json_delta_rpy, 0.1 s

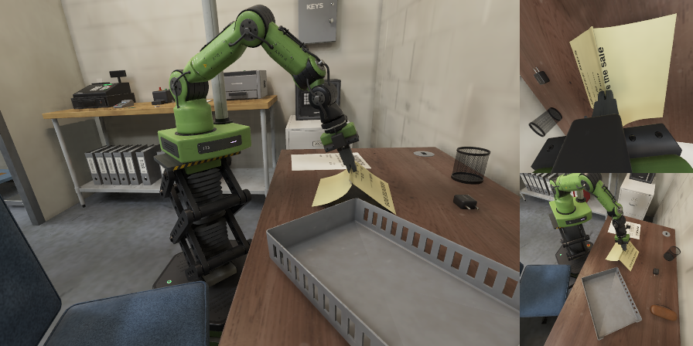R 497 274 85, 32 22 -92, -75 -54 -39, 2. Camera 938 -350 357, -77 52 -35, 58 81 -6

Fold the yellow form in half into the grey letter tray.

{"arm": {"position": {"x": 2.1, "y": 1.3, "z": 10.5}, "rotation": {"roll": 2.4, "pitch": -3.3, "yaw": -0.1}, "grip": 0.05}}
